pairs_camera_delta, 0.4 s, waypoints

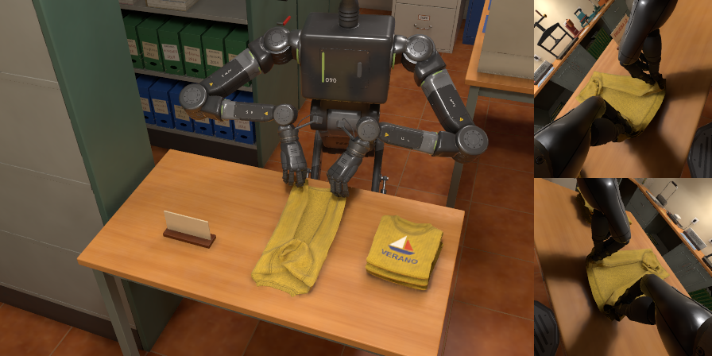R 103 10 1869, 4 75 66, 21 64 -74, 0, tips 17 47 125, 23 55 127, 8 53 126, -13 47 122, -27 49 109. L 227 38 1826, 8 75 65, 80 -45 41, 0, tips 13 -57 121, 22 -51 126, 2 -52 126, -13 -48 122, -28 -49 109. Base. Camera 1260, -5 -77 -64

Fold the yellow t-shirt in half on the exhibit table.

R: position x=-5 y=-10 z=-22 rotation rx=+2.8 ry=-0.5 rz=+0.3 thumb thumb_x=+5 thumb_y=+45 thumb_z=-29 index index_x=-5 index_y=-29 index_z=-15 middle middle_x=-3 middle_y=-15 middle_z=-8 ring ring_x=+0 ring_y=+1 ring_z=+0 little little_x=+0 little_y=+0 little_z=+0 | L: position x=-3 y=-12 z=-20 rotation rx=+1.6 ry=+1.4 rz=-1.6 thumb thumb_x=+9 thumb_y=-34 thumb_z=-24 index index_x=-3 index_y=+25 index_z=-13 middle middle_x=+3 middle_y=+14 middle_z=-7 ring ring_x=+0 ring_y=+0 ring_z=+0 little little_x=+0 little_y=-1 little_z=+0 | base forward=+0 left=+0 turn_left=+0.0
